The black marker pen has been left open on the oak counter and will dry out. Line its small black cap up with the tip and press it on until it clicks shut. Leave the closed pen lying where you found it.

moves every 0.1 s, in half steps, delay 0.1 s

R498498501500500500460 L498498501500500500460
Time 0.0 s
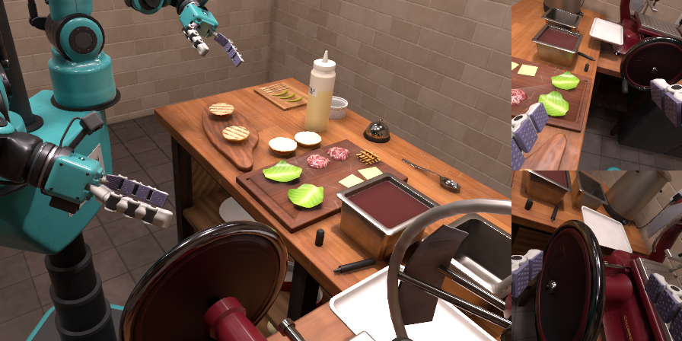C533 R472602376591541503522457412116e388495410 L483591508551542425439457433116e396494516

R511502507501496502460 L504504491502500500460
R531508516505492505460 L517516475504500499460
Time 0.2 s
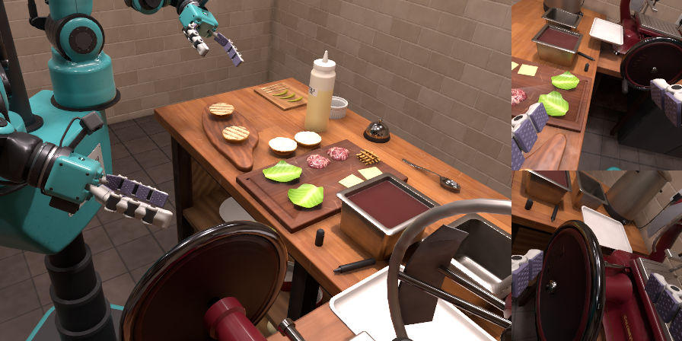C533 R472602377591542503523457412114e388496410 L483592508551543426439457433113e397494516

R562510530512486511460 L533530451509500498460
R592506544516482519460 L551542430511500497460
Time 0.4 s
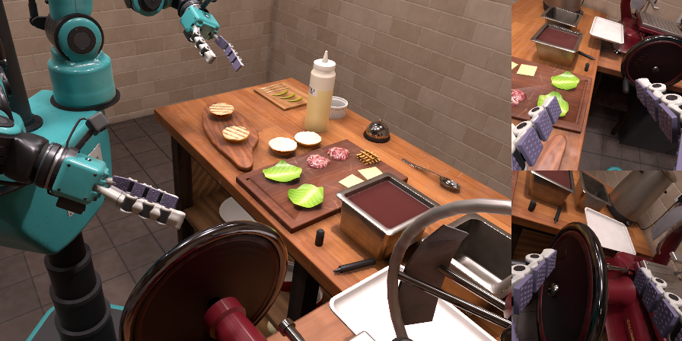C533 R476603379590544508527460412072e390496410 L485594504551544426439459433072e399494517

R612496553516480525477 L561548414515502498478
R619486559516480527500 L564548409517502498500
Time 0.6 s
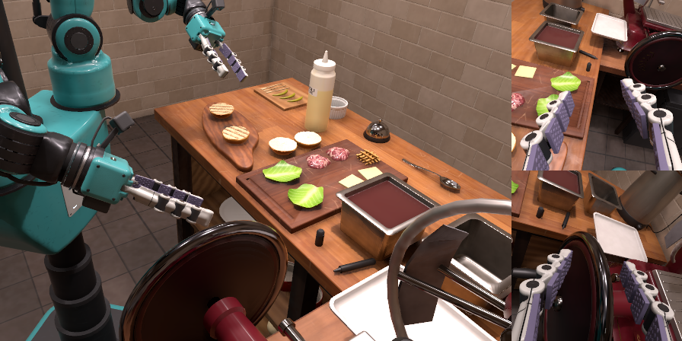C533 R486604383585550515535467412050e392496412 L491599497551547428438462431050e404494518

R619482559515484529500 L563548407519500497500
R619484559515490529500 L563546405519500497500
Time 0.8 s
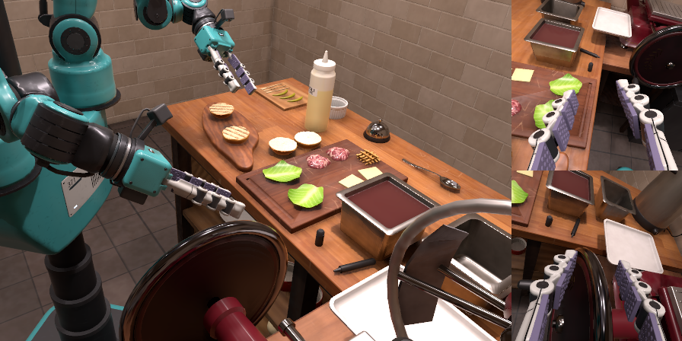C533 R497602388580556522542475413050e393496414 L497603489551550430438466430050e410495518

R620494557513494528500 L564544403519500497500
R621504558511498530500 L566544403519500497500
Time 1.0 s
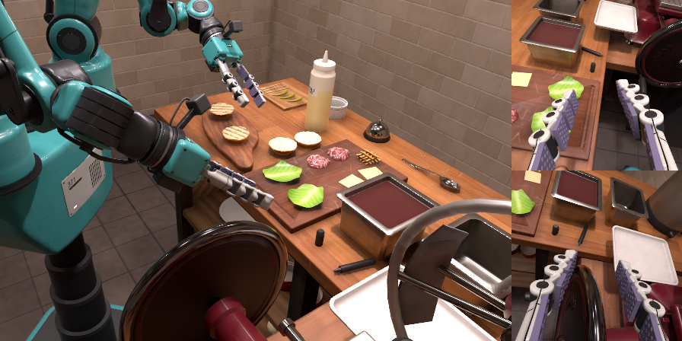C533 R507602393574562526546482413050e397496414 L503607480552554434437471428050e416496516

R620520557507502529500 L568544404521502497500
R616536556505506528500 L568546404522502495500
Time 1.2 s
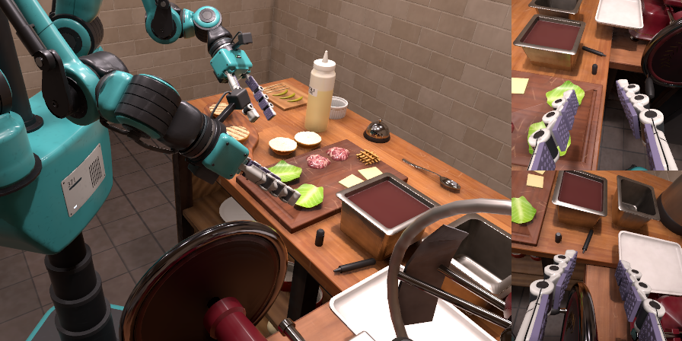C533 R518603398568568528547489413050e403498414 L509612472552558437437476426050e421498513

R606554552504508526500 L565548405522502495500
R599570548502512523500 L565552407522500495500
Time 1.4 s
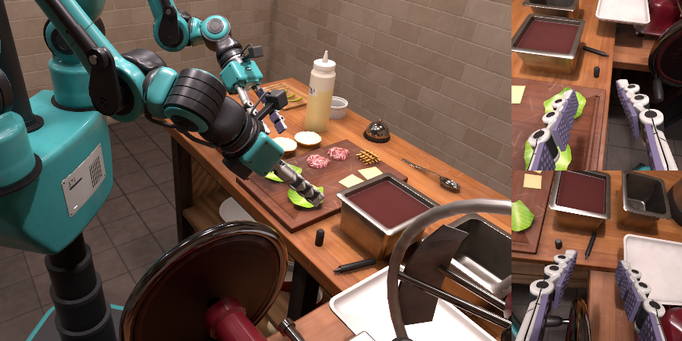C533 R528608402562573528546494411050e412501413 L515616464552561440436482425050e427500509

R591584542501514519500 L564558411521500497500
R583594538500514516500 L563564413521500497500
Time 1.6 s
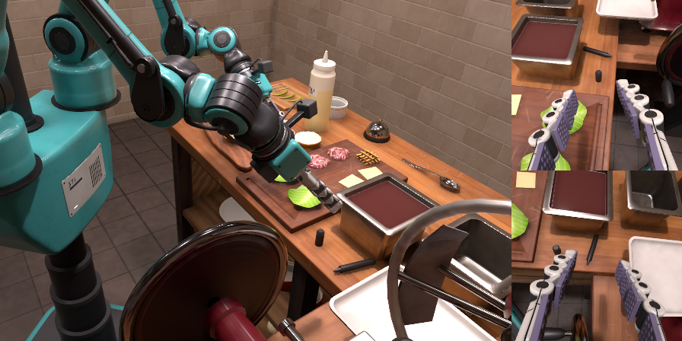C533 R537615406558577526543498410050e421506413 L521621456553564445436487424050e433504504

R574604533498514514500 L560574418521502497500
R564610531497514514500 L556582426519502497500
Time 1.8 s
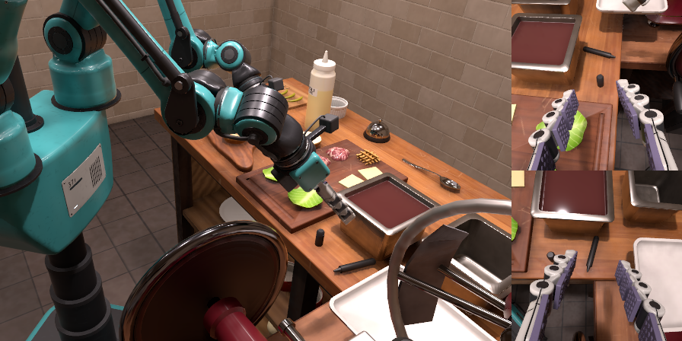C533 R544624409556580523539499408050e430512413 L526628448553568449436493424050e440508498

R553610526498512510500 L547586438516502496500
R542602521498508508500 L539584452511500497500
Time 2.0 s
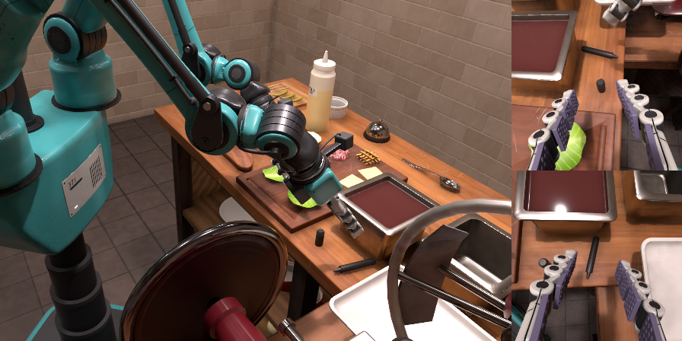C533 R549635411554582520535500407050e438519414 L531636442553570452435497424050e446514493

R528582513 L527568468
R516556510 L515550481
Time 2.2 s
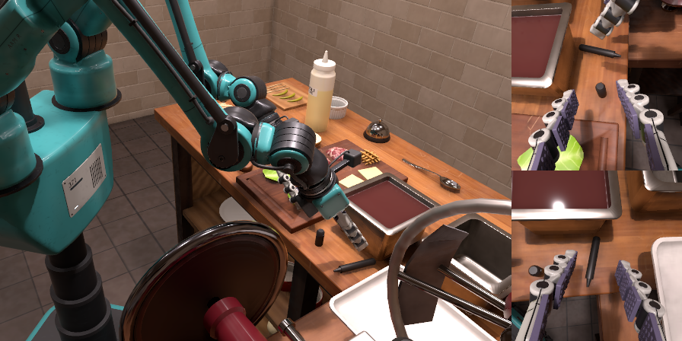C533 R553643413553583519534500406050e444525414 L534643438554570454435500424050e451520489

R505530505 L504528491502500500500
hold
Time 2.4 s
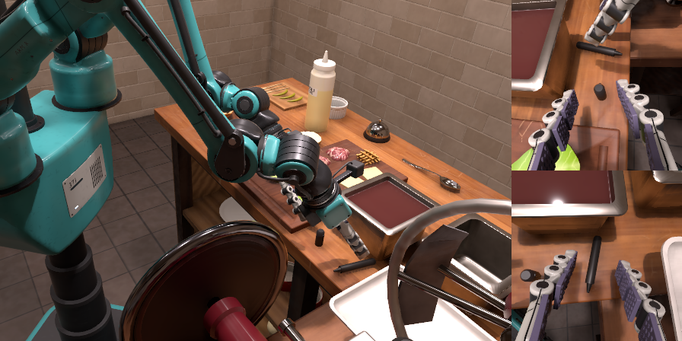C533 R554647413552583519534500406050e446528414 L535646437554570454435500424050e454523487

R498500501
hold
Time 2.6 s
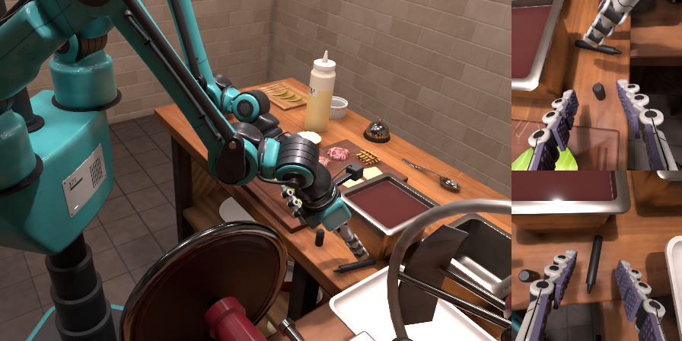C533 R553647413552583519534500406050e446528414 L535647437554571454435500424050e454523487

hold
hold
L500496502
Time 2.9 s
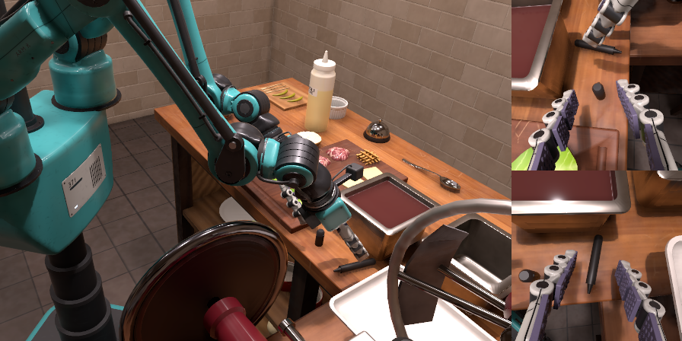C533 R554647413552583519534500406050e446528414 L535647437554571454435500424050e454523487

R498494501 L500494502
L497492503
R498494501
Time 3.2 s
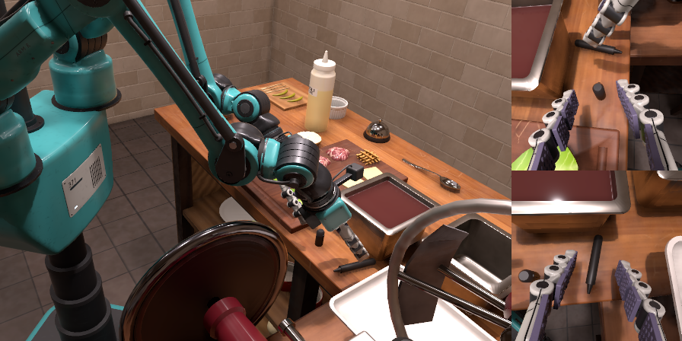C533 R554647413552583519534500406050e446528414 L535647437554571454435500424050e454523487

hold
hold
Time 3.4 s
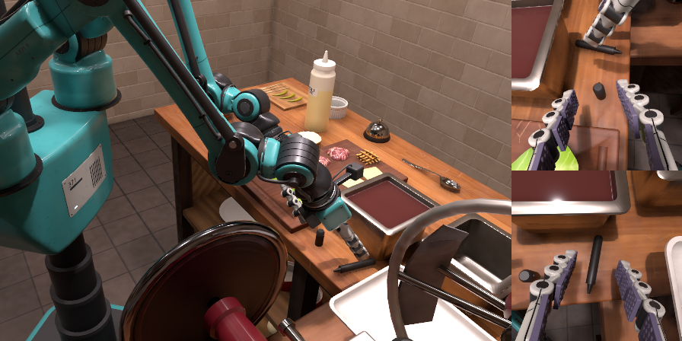C533 R554647413552583519534500406050e446528414 L535646437554571454435500424050e454523487

R500498502 L500500500
R501510502 L505510497
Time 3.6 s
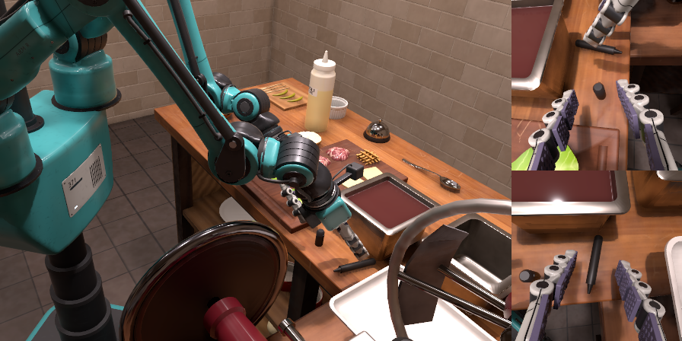C533 R554647413552583519534500406050e446528414 L535646437554571454435500424050e454523487

R507524504500498500500 L510524492
R513542505 L516540486
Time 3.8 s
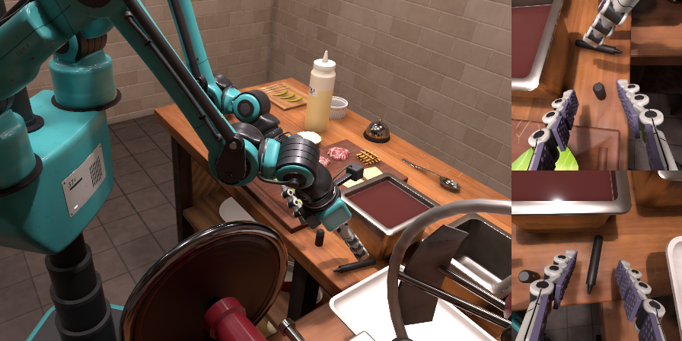C533 R554649413552583519534500406050e447530414 L536648437554571454435500424050e455525486

R519554507 L519552482
R518554509 L519552482
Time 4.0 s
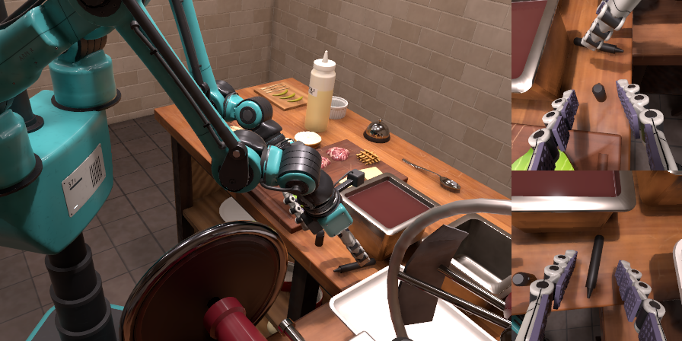C533 R556654414552583520535500406050e450534414 L538653435554571454435500424050e458529485

R515546508499500498500 L516544486
R509530506 L511530490
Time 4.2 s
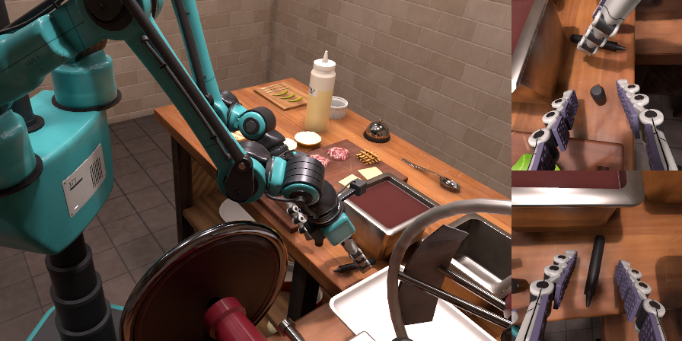C533 R558659414552583520535500406050e453537414 L540657434554571454435500424050e461533483

R503518505 L505518495
R501508502500500500500
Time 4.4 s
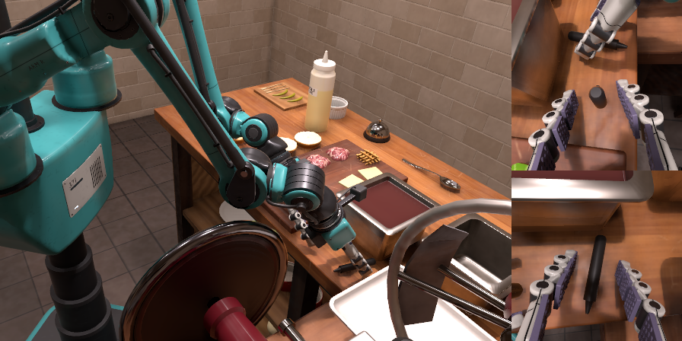C533 R558661415553583519535500406050e454539414 L541660433554571454435500424050e462535482

R500500502
L498498500
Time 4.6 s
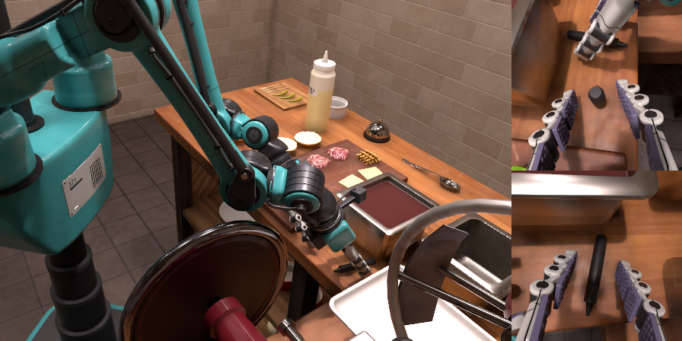C533 R558661415553583519535500406050e454540414 L541660433554571454435500424050e462536482

R498496501
hold
hold
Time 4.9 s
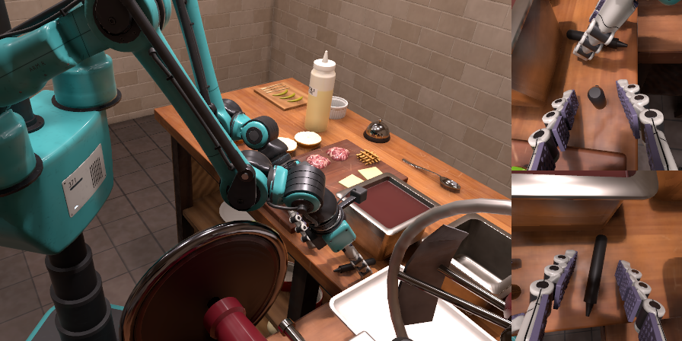C533 R558661415553583519535500406050e454540414 L541660433554571454435500424050e462536482

hold
R498496501500500500460 L498496501498500500460
R498496501500500500460 L498496501498500500460
R498496501500500500460 L498496501500500500460
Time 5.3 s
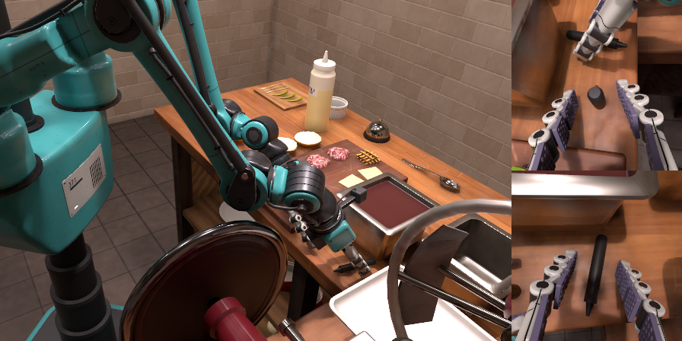C533 R558661415553583519535500406040e454540414 L541660433554570454435500424040e462536482

R500496502500500500460 L500498502500500500460
hold
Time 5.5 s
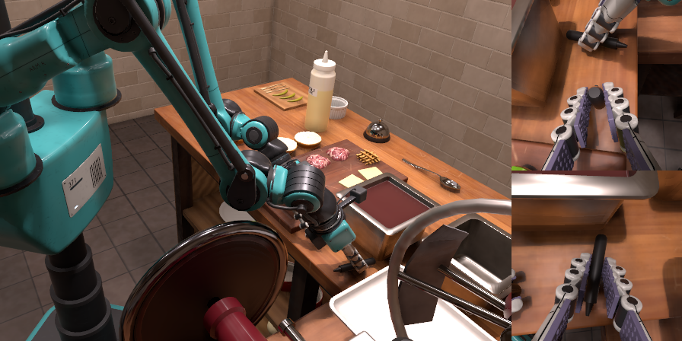C533 R558661415553583519535500406014e454540414 L541660433554571454435500424016e462536482

hold
R496490499 L492486506
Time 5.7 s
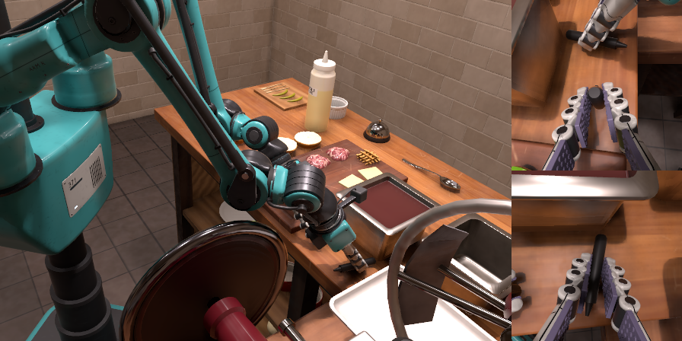C533 R558661415553583519535500406014e454540414 L541660433554570454435500424016e462536482

R490478498 L483466516
R480462497 L470444529507504498500
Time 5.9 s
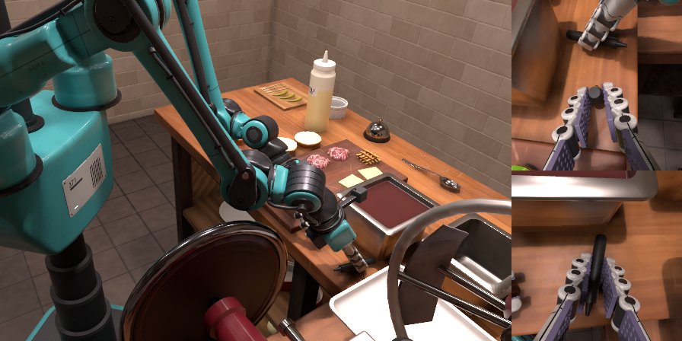C533 R558660415553583519535500406014e453539414 L540658434554571454435500424016e461534483

R468444496501498502500 L458424545517510492500
R461436498504496507500 L453420554526514486500
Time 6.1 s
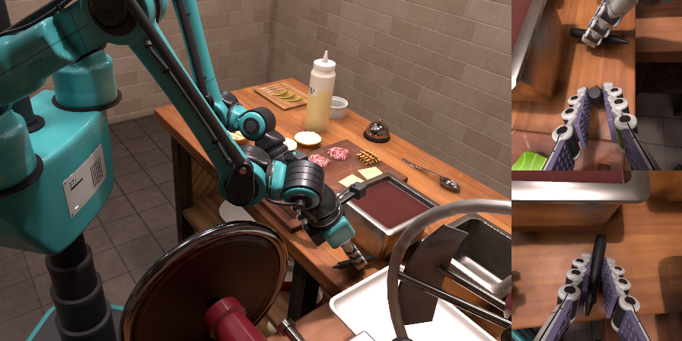C533 R556656414552583520535500406014e451535414 L537653437554572455433504425016e457528485

R456432501507494512500 L456424553534518482500
R458434510511492515500 L461432546538520481500
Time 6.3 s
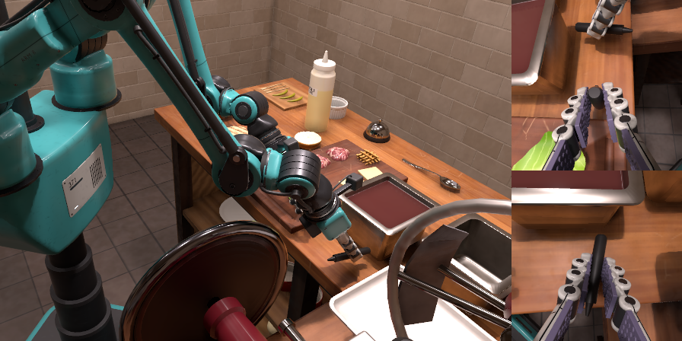C533 R552650414549584522536503407014e448530413 L533646442555573459430514430016e452521488

R459438516512490519500 L467440539540520481500
R464444526513490520500 L471444532538520481500
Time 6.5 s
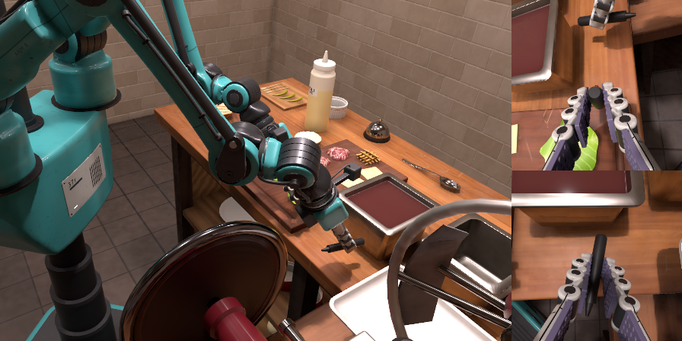C533 R549645415544586526539508408014e445526413 L530641446557574465427526437016e446515490

R471448534513490522500 L475448525538520481500
R477452542513490520500 L480452515538520479500
